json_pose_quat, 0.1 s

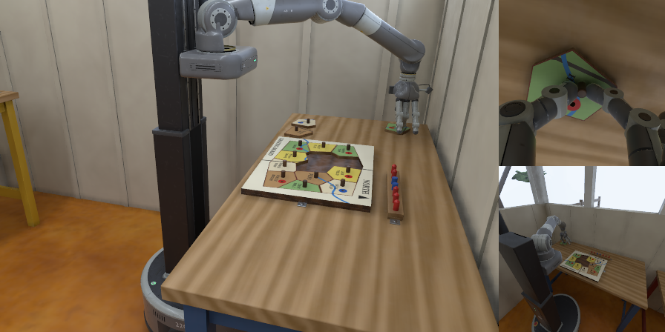R 718 353 36, 0 0 -100, 19 -98 0, 7, tips 0 -16 176, 30 109 169, 0 14 178, -30 111 168. Base. Camera 586 -1352 517, -27 88 -39, 96 29 1
{"arm": {"position": [0.718, 0.353, 0.036], "rotation": [0.000, 0.995, 0.097, 0.002], "gripper": 0.007, "thumb": [0.000, -0.016, 0.176], "index": [0.030, 0.109, 0.169], "middle": [0.000, 0.014, 0.178], "ring": [-0.030, 0.111, 0.168]}, "base": [0.000, 0.000, 0.000]}

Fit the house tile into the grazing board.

{"arm": {"position": [0.718, 0.353, 0.048], "gripper": 0.000, "thumb": [0.000, -0.005, 0.171], "index": [0.030, 0.101, 0.174], "middle": [0.000, -0.004, 0.171], "ring": [-0.030, 0.105, 0.171]}}
